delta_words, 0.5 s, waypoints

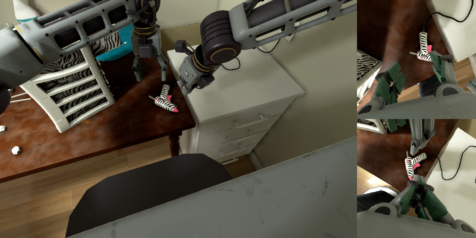R 23 417 407, -26 91 33, 83 3 56, 0. L -95 434 481, -1 100 -6, 100 1 2, 73. Camera 578, 0 83 56, 100 0 0

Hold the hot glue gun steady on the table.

R left 70 down 30 away 37 tipaway 12 ccw 9 tipleft 8 L right 42 down 48 away 30 tipnear 1 cw 10 tipright 1 close 6
